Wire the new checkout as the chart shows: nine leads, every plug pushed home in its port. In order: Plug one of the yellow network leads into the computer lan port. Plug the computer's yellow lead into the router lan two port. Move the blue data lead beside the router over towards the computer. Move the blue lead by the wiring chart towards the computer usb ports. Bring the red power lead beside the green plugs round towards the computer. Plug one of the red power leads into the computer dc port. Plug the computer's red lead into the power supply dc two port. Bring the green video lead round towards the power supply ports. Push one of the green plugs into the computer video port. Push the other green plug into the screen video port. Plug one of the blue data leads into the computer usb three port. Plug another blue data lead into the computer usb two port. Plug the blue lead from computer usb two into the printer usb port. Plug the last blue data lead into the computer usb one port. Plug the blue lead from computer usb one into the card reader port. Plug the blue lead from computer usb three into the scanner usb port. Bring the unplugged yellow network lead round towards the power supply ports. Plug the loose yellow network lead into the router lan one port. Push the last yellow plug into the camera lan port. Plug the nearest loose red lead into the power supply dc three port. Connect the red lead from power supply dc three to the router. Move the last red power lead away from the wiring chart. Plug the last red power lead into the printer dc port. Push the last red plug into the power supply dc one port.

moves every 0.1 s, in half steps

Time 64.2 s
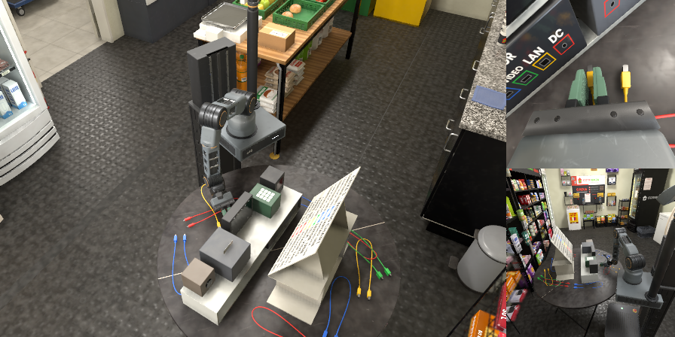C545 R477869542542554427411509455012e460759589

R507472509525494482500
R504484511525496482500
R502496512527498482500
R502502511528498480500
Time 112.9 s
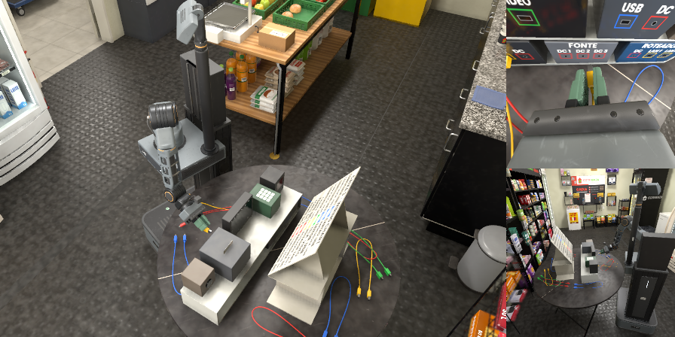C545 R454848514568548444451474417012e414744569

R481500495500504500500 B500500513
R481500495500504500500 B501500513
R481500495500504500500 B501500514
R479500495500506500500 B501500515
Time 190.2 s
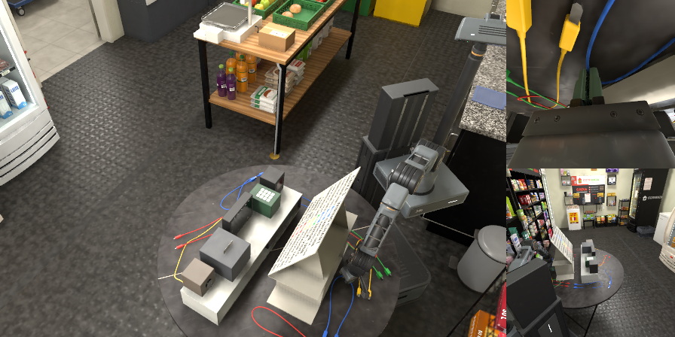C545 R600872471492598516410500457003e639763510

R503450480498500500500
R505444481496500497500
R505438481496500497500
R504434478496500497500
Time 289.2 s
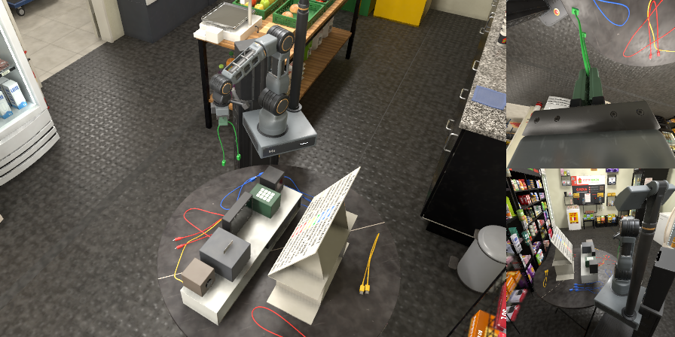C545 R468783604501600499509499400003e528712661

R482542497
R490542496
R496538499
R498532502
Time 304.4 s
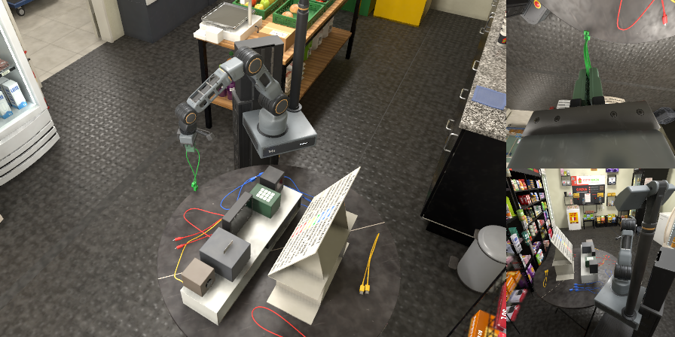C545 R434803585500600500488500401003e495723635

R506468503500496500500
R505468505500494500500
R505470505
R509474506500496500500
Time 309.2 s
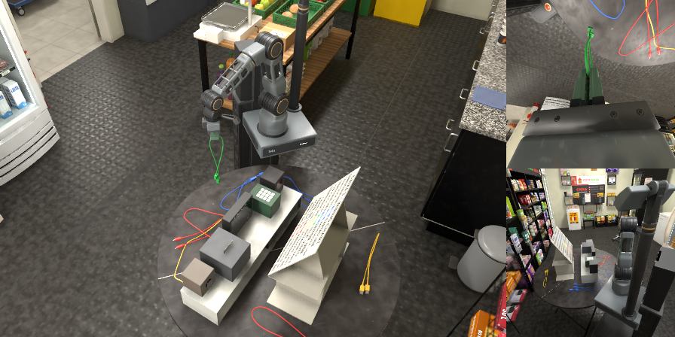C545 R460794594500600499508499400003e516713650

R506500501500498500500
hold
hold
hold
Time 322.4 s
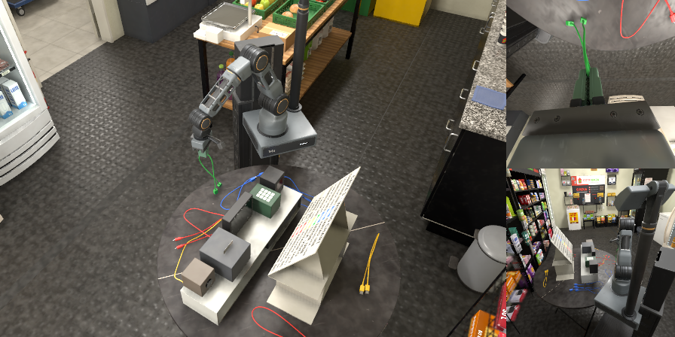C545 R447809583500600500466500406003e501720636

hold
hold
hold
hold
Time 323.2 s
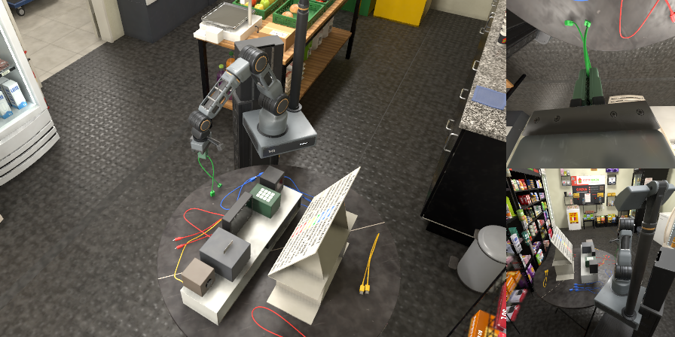C545 R447811582500600500465500406003e500721634

R490522486500504500500
R491524482
R489526478498504500500
R489528478498504502500
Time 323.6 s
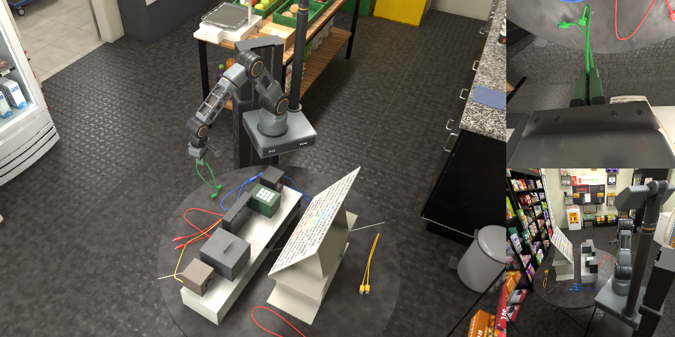C545 R444817578500600500462500407003e497724630

R489526480498502502500
R487526478498502502500
R485526477496504501500
R485526477496504501500
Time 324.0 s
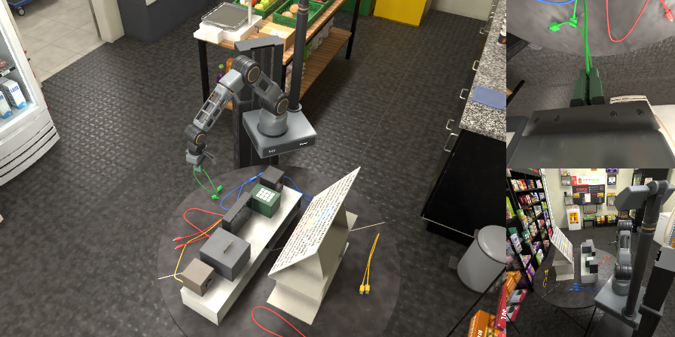C545 R441823573499600498460497408003e493728626

R487526478497502504500
R487528478497502504500
R487528478496504501500
R489526480496504501500
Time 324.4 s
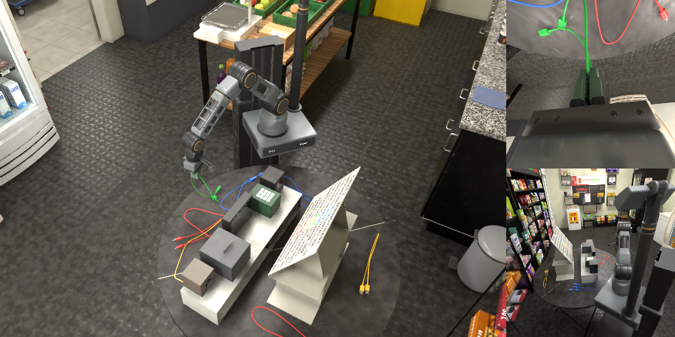C545 R438829568497600495458495409003e489732622

R489524478
R489526478498502502500
R487528478497504504500
R487526478495504503500
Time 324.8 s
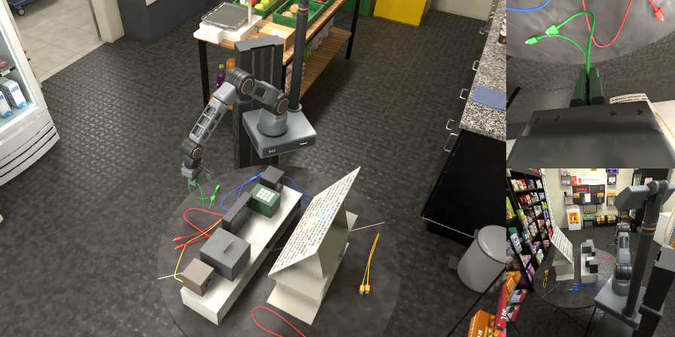C545 R436835563495600494456492410003e487737618

R489526478
R489526480498502502500
R489526480498502502500
R487524478496502501500
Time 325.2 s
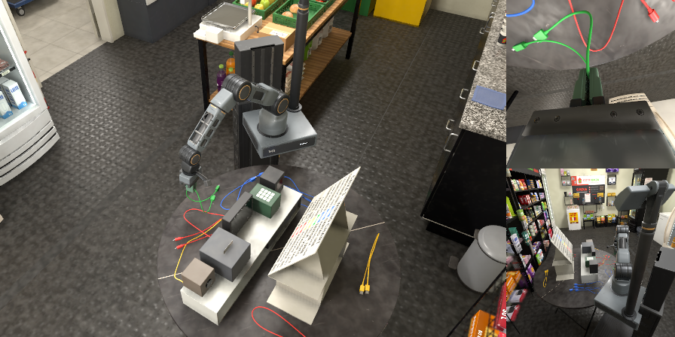C545 R433841559494599492455490411003e484742614

R485526477496504501500
R487528478498504502500
R488528476497502504500
R487528478495502503500
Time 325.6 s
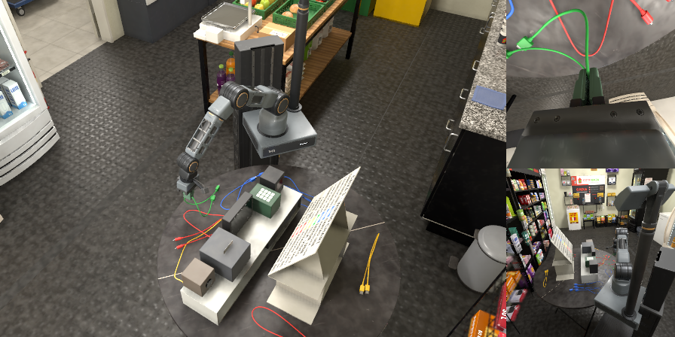C545 R430847553492599489453487413003e481748610

R489528480496504501500
R489528480496504501500
R487528478495502503500
R487528480495502503500
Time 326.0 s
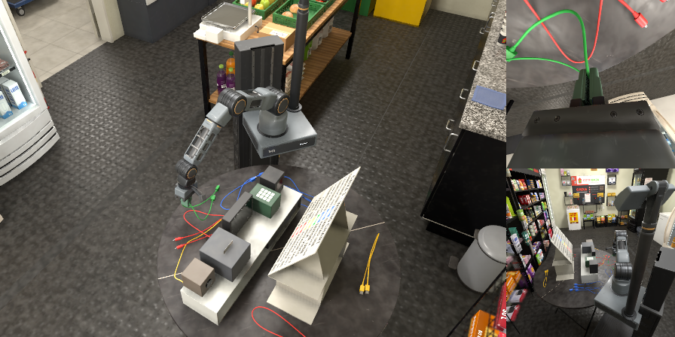C545 R427853549491599487451484414003e479755607

R489528480
R491528480496502501500
R491528480495502503500
R491528482495502503500
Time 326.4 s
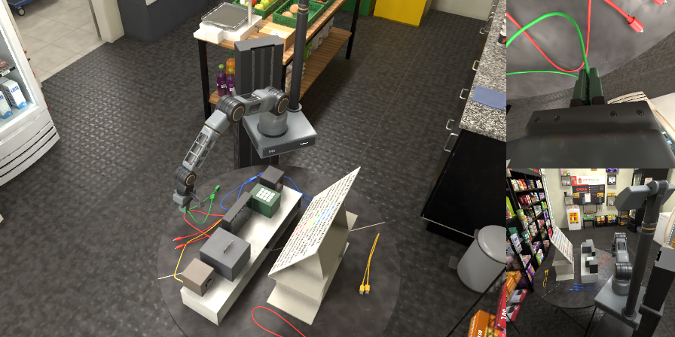C545 R425860544489598484450481415003e477762605

R491528482495502503500
R493530483495502503500
R492528485495502503500
R492522487495502503500
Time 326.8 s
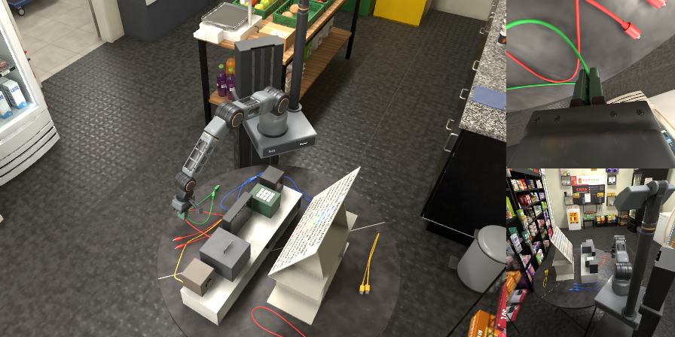C545 R423866541486597481449477417003e476769603

R492518489496500501500
R493516493496500501500
R495512495
R498508498
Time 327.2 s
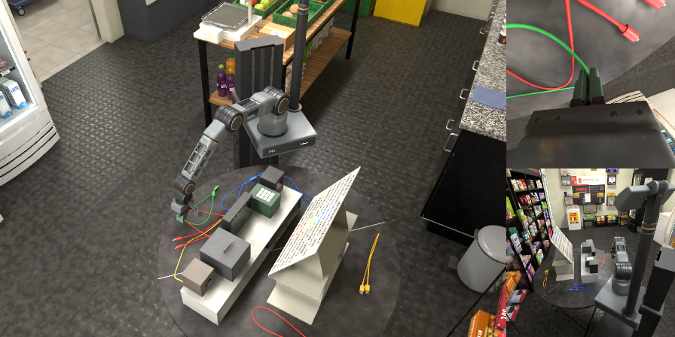C545 R422869539485597479449474418003e475772602

hold
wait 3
R500506500
R500512500500500500521
R502512500
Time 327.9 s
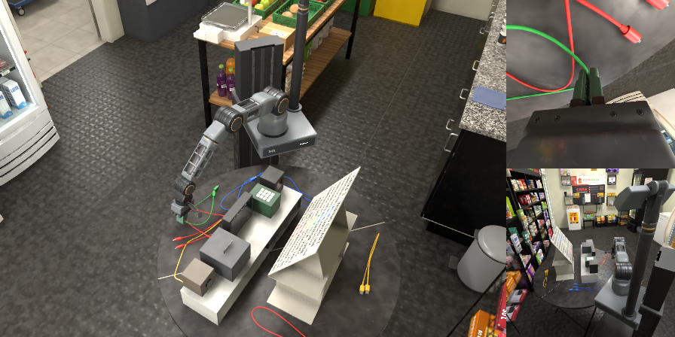C545 R422871539485597479449474418003e475774602

R502508500
hold
hold
hold
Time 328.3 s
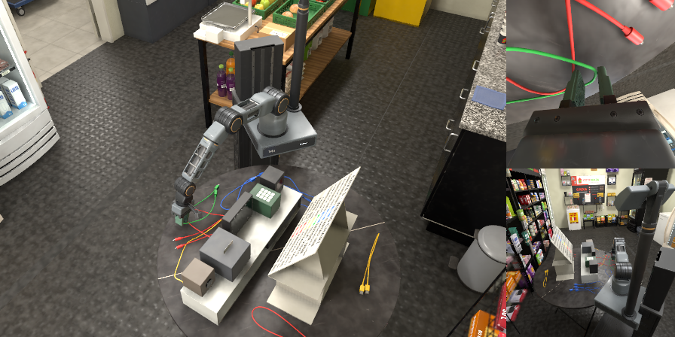C545 R422872539485597479449474418024e475775601

hold
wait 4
R502486502
R503470505
R505454507
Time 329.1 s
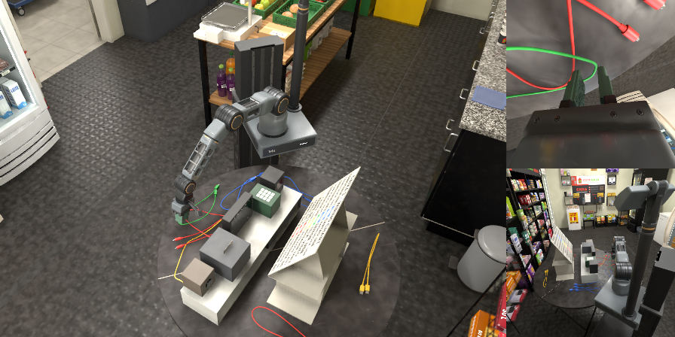C545 R422867540485597479449474418024e475771602

R508446511500496498500
R514450516503486492500
R517464519506476489500
R519478517508470487500
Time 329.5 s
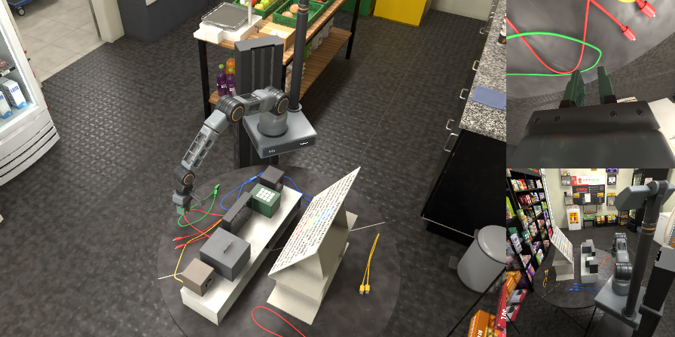C545 R426858543493598480459479411024e477762605

R519484517508468485500
R521486518508468485500
R521486518508470485500
R521488518508470485500
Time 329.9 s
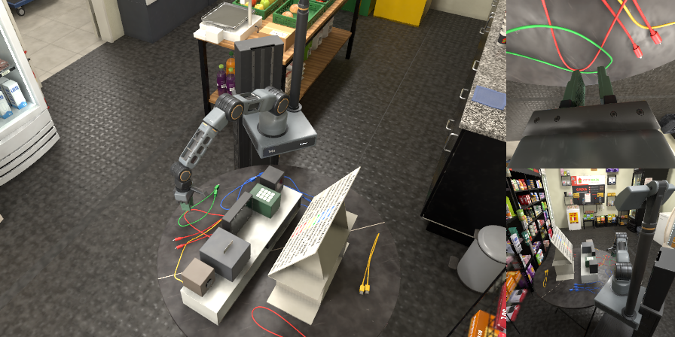C545 R430854547509599487480488403024e476761606

R521490518507468483500
R521488520507468483500
R521486522508470485500
R521486522508470485500
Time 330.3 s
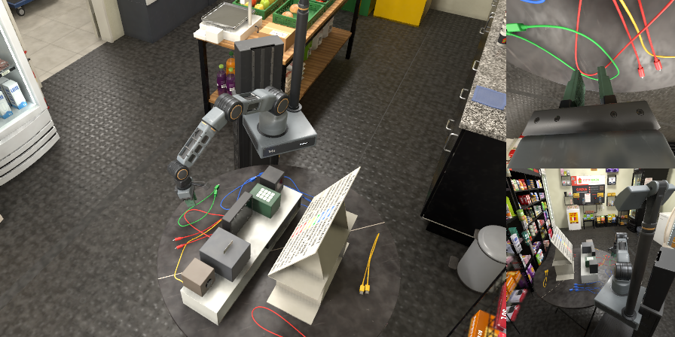C545 R435852552523597496503495400024e475761607

R519488519508468485500
R519488519508468485500
R519488519508470485500
R519488521508470485500
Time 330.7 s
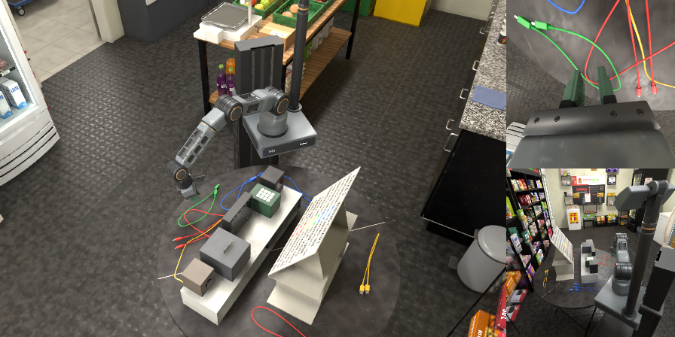C545 R439849556533594508527499404024e475763606

R519492521508470485500
R519496521510470487500
R519500521512468488500
R517506523514470486500
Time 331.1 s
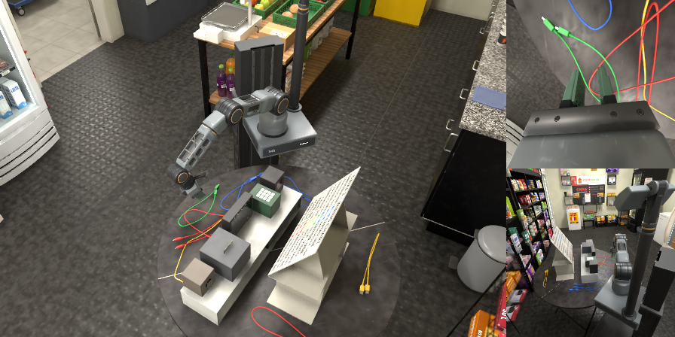C545 R444848561539589525549503413024e475765605

R514512525514472486500
R514512525516472488500
R514512525516470490500
R512514524516470488500
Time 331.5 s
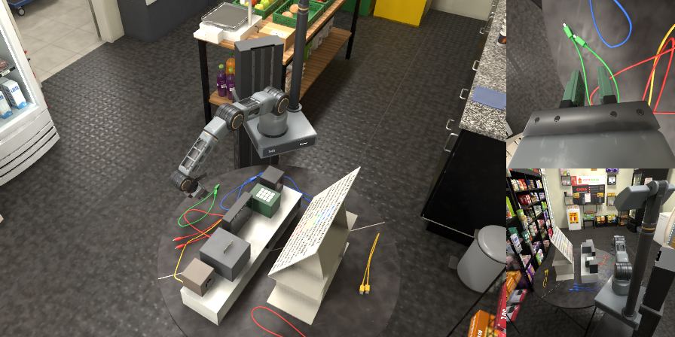C545 R447851566539581543568507427024e476770602

R512516526516470488504
R512516524516472490500
R514514525516472488500
R514514525516470488500
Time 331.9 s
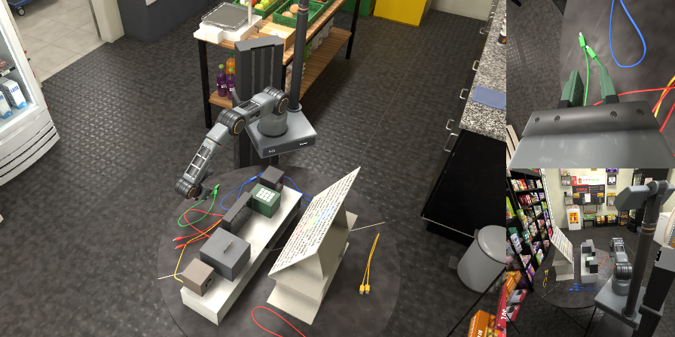C545 R450854572534572561583508445028e478775599

R515514523516470488500
R515512523516472488500
R512514524516472490500
R511512522516472490500
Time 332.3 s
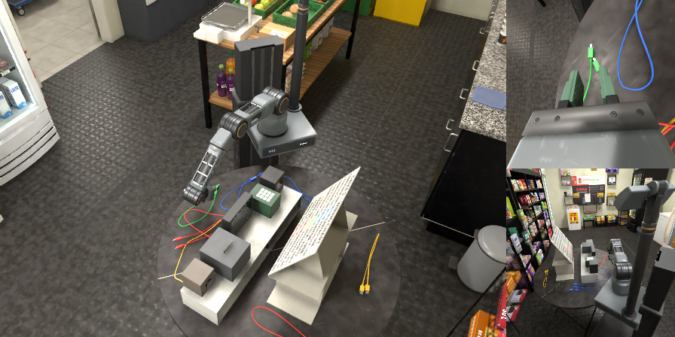C545 R452857577524561576594506466028e480778596

R511512520516472490503
R507510517513476492500
R506508515511480492500
R504506513507486493500
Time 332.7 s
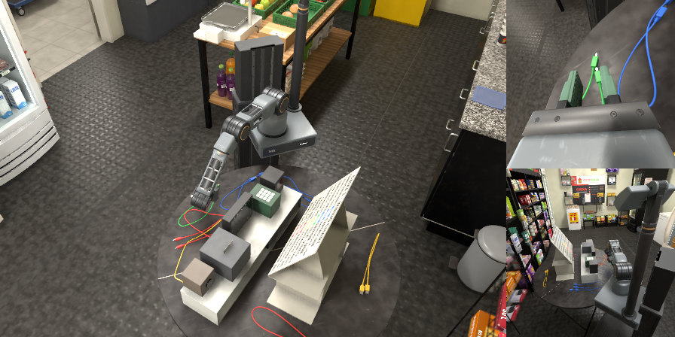C545 R454860581514552584598501483031e483780594

R505506509505490495495
R503502505504494499500
R502500502502498500500
R500500500500500500505
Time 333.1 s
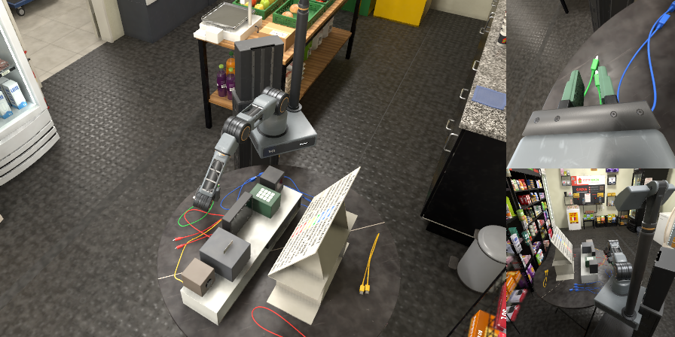C545 R455860582512550586599500487026e484781594

hold
hold
hold
R503508505
R505516507500498500497
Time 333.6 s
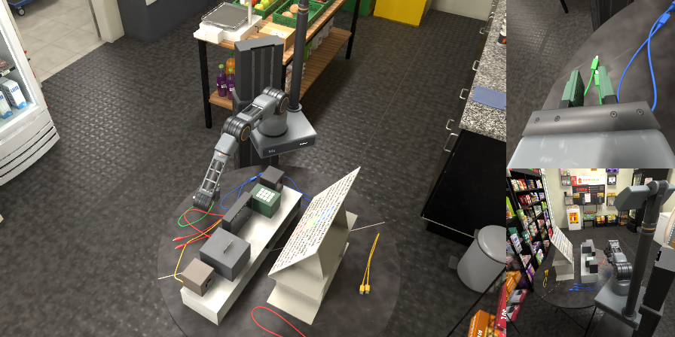C545 R455861582512550586599500486026e484781594

R507520507500498500507
R509522508500498500500
R507524507
R505522505500498500500
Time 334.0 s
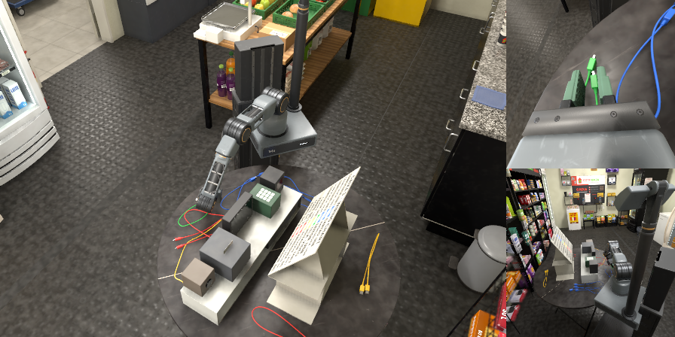C545 R457866584510550586599500488023e484783593

R504520503
R504520503500500500497
R502518500
R500514500498500500496
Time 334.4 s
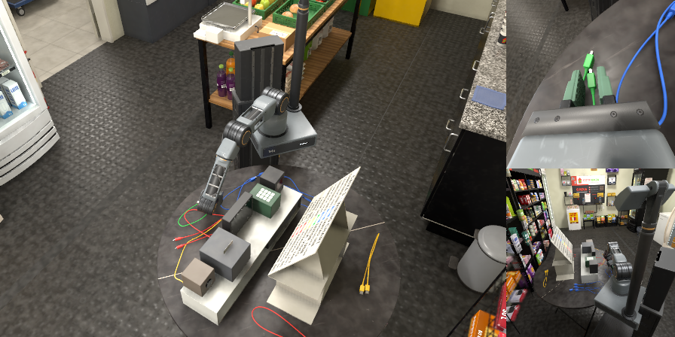C545 R457870584510550586599500488020e484786593

R500512500
R500510500
hold
hold
